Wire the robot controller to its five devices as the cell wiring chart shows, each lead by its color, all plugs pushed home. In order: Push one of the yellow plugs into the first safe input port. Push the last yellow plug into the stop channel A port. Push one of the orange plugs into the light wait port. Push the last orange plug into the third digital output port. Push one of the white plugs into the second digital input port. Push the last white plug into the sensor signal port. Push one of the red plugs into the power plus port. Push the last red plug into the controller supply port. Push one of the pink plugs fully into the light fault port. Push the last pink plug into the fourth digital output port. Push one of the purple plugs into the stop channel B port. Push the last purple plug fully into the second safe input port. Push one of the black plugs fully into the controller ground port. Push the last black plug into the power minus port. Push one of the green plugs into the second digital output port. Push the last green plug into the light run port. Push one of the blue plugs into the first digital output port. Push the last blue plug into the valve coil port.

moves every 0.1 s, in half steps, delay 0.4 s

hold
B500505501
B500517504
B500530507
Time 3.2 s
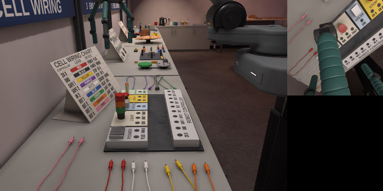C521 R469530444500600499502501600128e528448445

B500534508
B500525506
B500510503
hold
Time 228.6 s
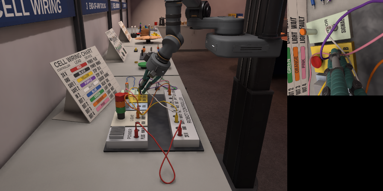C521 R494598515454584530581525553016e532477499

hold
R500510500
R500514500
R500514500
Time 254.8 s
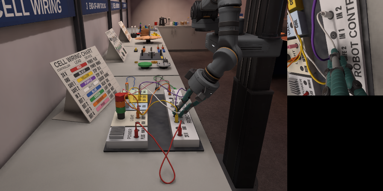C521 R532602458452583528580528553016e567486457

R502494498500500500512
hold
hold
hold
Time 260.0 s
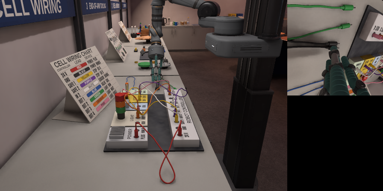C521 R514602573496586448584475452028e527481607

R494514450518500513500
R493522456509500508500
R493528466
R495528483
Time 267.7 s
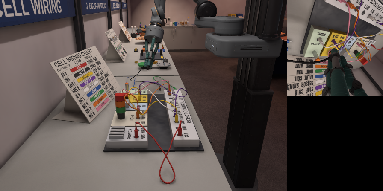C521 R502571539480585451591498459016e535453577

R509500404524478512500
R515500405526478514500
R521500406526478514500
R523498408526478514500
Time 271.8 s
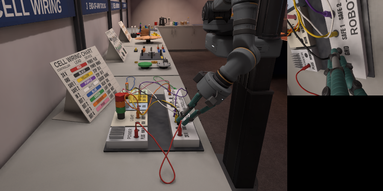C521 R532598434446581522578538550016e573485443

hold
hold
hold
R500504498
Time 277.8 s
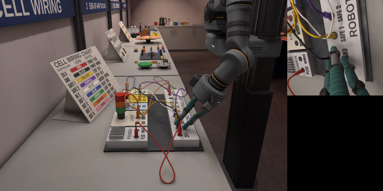C521 R531601434453584528581527552024e569487442

R500500498500500500492e496504510
Re499500504
hold
hold
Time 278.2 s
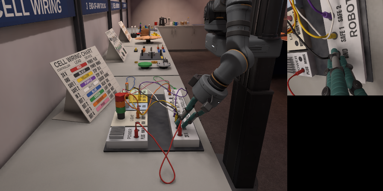C521 R531601434453584528581527552016e569487442

hold
R500502500
R500506500
R500510498
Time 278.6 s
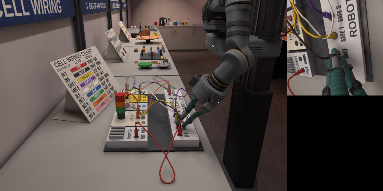C521 R531601434453584529581527552016e569488443

R502514498
R502518500
R502518500
hold
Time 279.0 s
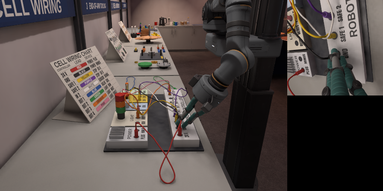C521 R531601434453583528580528553016e569488443

hold
R500510502
R500510502498500498500
hold
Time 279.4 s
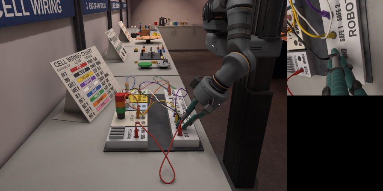C521 R531602434452583529580528553016e570490442

hold
R500502502
R500496502
R500494502
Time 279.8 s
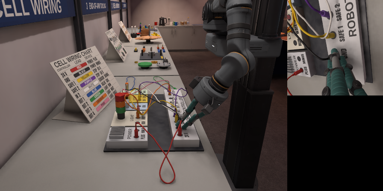C521 R531602434452583528580528553016e569490442

hold
hold
R502494500502500500512
hold
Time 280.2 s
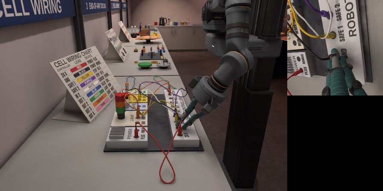C521 R531602434454584528581527552016e569489443

hold
R500500500500500502500
hold
hold
R502496498
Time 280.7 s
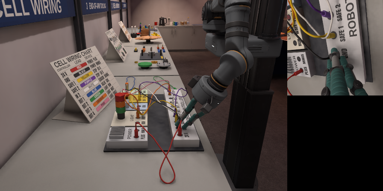C521 R531601434454584528581527553022e569488443

R509486495
R515468492498500500500
R520452491496498501500
R517434497492494501500
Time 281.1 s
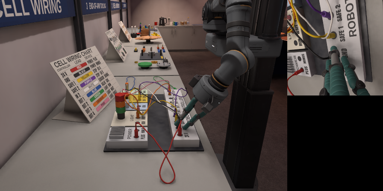C521 R532601434453584528580527553028e569488443

R509416508488488500500
R494412527488482500495
R478424551490476498500
R462444571495470493500
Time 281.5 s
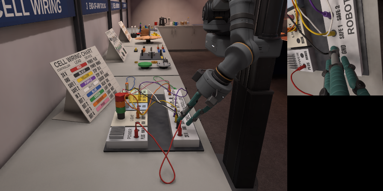C521 R534594432453584526580529553028e572482444

R452464581498468489500
R448480585498468488500
R446492582498468486500
R446496580497468483500
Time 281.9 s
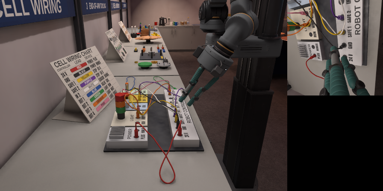C521 R534576438450586510572534561024e571462460

R444498580497468483500
R444500582497468483500
R444500584496468485500
R447500587496466487500
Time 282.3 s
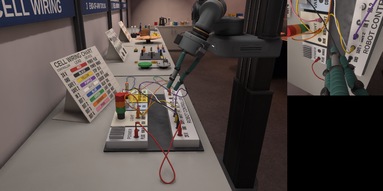C521 R522571456457590496557531576023e559451484

R449500589496466487500
R453500590496466489500
R460500583497466493500
R467500578499468496500
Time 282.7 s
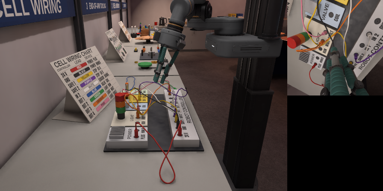C521 R510570474470594484539527588023e545447507

R472500570501470496500
R475500565503472496500
R476500563504472499500
R476502561506470499500
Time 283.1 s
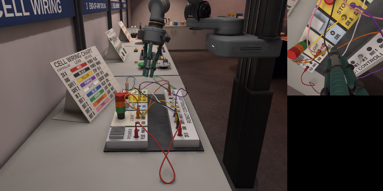C521 R500570493483595475517528595023e534447528

R476502561510470500500
R474502559514470498500
R473504556516470499500
R471508554518470499500
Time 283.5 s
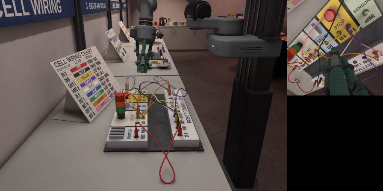C521 R494570508491596473495527596023e529448539

R471512552521470497500
R472516548525472496500
R473518542527472496500
R474522536527474496500
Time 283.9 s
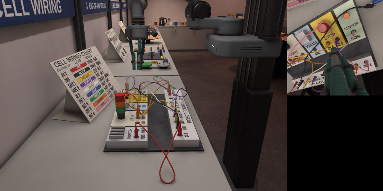C521 R488570521498598480473519594023e524450543

R474526534527476494500
R477534531530478493500
R477540529530480493500
R480546523530482493500
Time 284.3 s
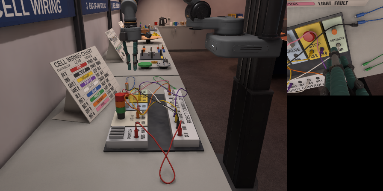C521 R482573533504600497452505588023e518455542

R483550519528488492500
R488546514521494495500
R491538507514498498500
R496526501508500499500
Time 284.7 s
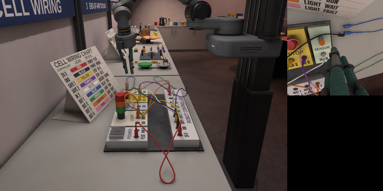C521 R477580541509598518438491578023e509464535

hold
hold
hold
R500500500
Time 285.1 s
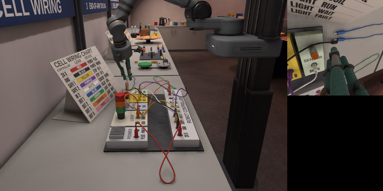C521 R474590545512593534433482572023e502476529

R500506502
R501512506500502500500
R504524515
R509538522500504500500
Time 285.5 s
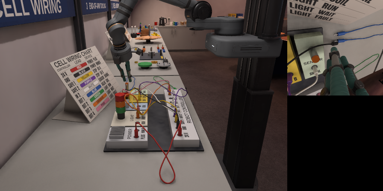C521 R474591545512593535433481572023e501477528

R510548526500506500500
R510552528500506500500
R510548528498506502500
R507536521498506502500
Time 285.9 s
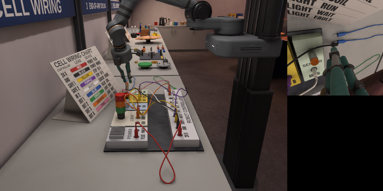C521 R475594547513593535434481573023e500479529

R504524513
R501518504
R500512500
R500506500
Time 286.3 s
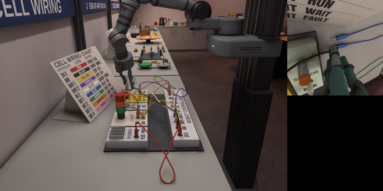C521 R477605553514593535437481576023e497487533

hold
hold
R500500500500500500491
hold
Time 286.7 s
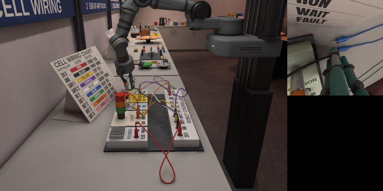C521 R477610554515593534439482577023e496490534

hold
hold
R500500500500500500492
R500500500500500500492
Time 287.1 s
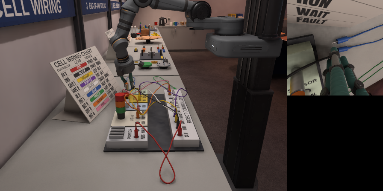C521 R477610554515593534439482577022e496490534

R500500500500500500492
hold
hold
hold
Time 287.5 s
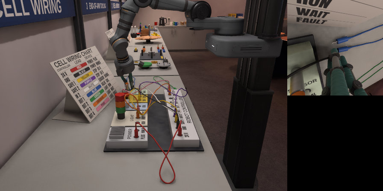C521 R477610554515593534439482577016e496490534

R498488498
R499472496500500502500
R499452494499500506500
R497436493498502510500
R494418489498504514500
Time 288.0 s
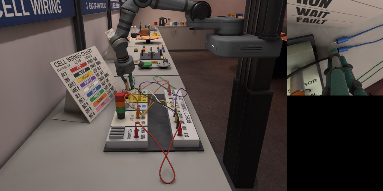C521 R477609554515593534439482577016e496489534

R493406483497506516500
R492402474495510519500
R493404466491510521500
R499410457488510522500
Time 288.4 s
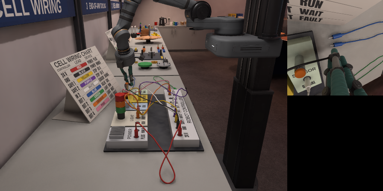C521 R477598553509594533440478577016e499480534

R503416446488510522500
R509424433487506520500
R517434422483504518500
R524446413481502515500
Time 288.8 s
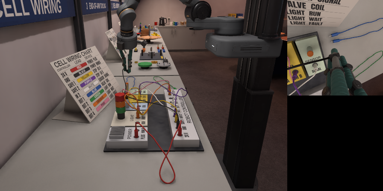C521 R475576547495596527449474582016e512461535

R529458409480500513500
R534472404478498511500
R536484401476496508500
R539494399477494504500
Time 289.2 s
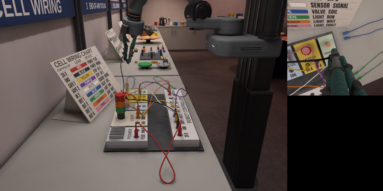C521 R478560531480596517457476587016e529447533

R538502401477492502500
R535508398477492502500
R531514396478492500500
R527520395478492500500
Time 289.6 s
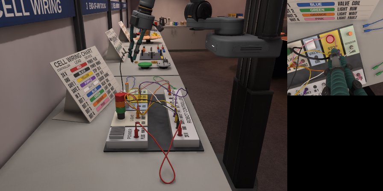C521 R485554510471596501457486589016e541441531

R519524396475492502500
R511528396475494502500
R502532397475496502500
R494538398475498502500
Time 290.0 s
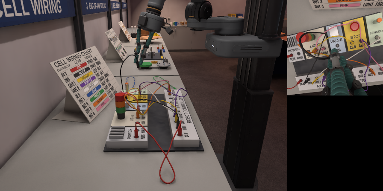C521 R493556488470594484452500588016e544441525

R490542399475498502500
R489550405475496502500
R490560413478496500500e460572449
R490570425480498501500e460576445
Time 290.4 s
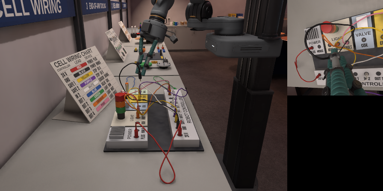C521 R494562466469589467449514585016e540445514

R492576436484498499500e463580443
R496574451490498500500
R500566465
R499550480496500499500
